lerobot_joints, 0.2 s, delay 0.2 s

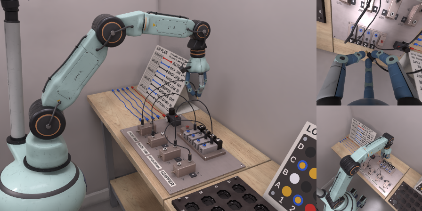R joints 14 27 66 -2 78 -80, 544 -152 238, -2 -7 -100, 40 92 -7, 14, tips 0 -19 147, 14 6 149, -9 3 146. Torso joints 255. Camera -279 -1015 755, 53 73 -44, 81 -59 -2
{"j1.pos": 14.2, "j2.pos": 27.1, "j3.pos": 66.1, "j4.pos": -1.8, "j5.pos": 78.5, "j6.pos": -80.3, "grip.pos": 10, "thumb_x.pos": 0.0, "thumb_y.pos": -19.0, "thumb_z.pos": 146.9, "index_x.pos": 14.2, "index_y.pos": 6.2, "index_z.pos": 149.0, "middle_x.pos": -9.3, "middle_y.pos": 3.3, "middle_z.pos": 146.1, "t1.pos": 255.0}

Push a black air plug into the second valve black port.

{"j1.pos": 18.9, "j2.pos": 25.9, "j3.pos": 72.5, "j4.pos": 7.7, "j5.pos": 71.5, "j6.pos": -76.4, "grip.pos": 0, "thumb_x.pos": 0.0, "thumb_y.pos": -18.9, "thumb_z.pos": 146.9, "index_x.pos": 9.4, "index_y.pos": 5.2, "index_z.pos": 147.3, "middle_x.pos": -4.5, "middle_y.pos": 3.3, "middle_z.pos": 144.3, "t1.pos": 255.0}
